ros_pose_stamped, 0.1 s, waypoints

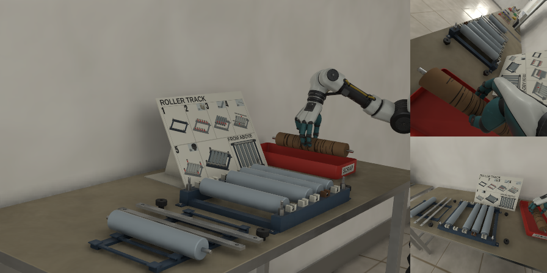R 464 -321 108, -8 -12 -99, 54 83 -15, 41, tips 15 19 124, 24 75 125, 6 75 126, -10 42 56, -22 41 51. Base. Camera 727 1868 532, 5 -98 -19, -100 -6 5
pose: {position: {x: 0.4644, y: -0.3212, z: 0.1076}, orientation: {x: -0.284, y: -0.956, z: 0.070, w: 0.023}}
gripper: {position: 0.0413}
thumb: {thumb_x: 0.0146, thumb_y: 0.0185, thumb_z: 0.1243}
index: {index_x: 0.0235, index_y: 0.0747, index_z: 0.1255}
middle: {middle_x: 0.0057, middle_y: 0.0748, middle_z: 0.1256}
ring: {ring_x: -0.0098, ring_y: 0.0423, ring_z: 0.0561}
little: {little_x: -0.0218, little_y: 0.0413, little_z: 0.0509}
base: {forward: 0.0000, left: 0.0000, turn_left: 0.000}

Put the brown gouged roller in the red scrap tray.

pose: {position: {x: 0.4819, y: -0.3602, z: 0.1026}, orientation: {x: -0.289, y: -0.956, z: 0.047, w: 0.016}}
gripper: {position: 0.0264}
thumb: {thumb_x: 0.0179, thumb_y: 0.0535, thumb_z: 0.1131}
index: {index_x: 0.0218, index_y: 0.0565, index_z: 0.1213}
middle: {middle_x: 0.0053, middle_y: 0.0556, middle_z: 0.1192}
ring: {ring_x: -0.0099, ring_y: 0.0417, ring_z: 0.0562}
little: {little_x: -0.0215, little_y: 0.0413, little_z: 0.0509}
base: {forward: -0.0001, left: -0.0002, turn_left: 0.000}
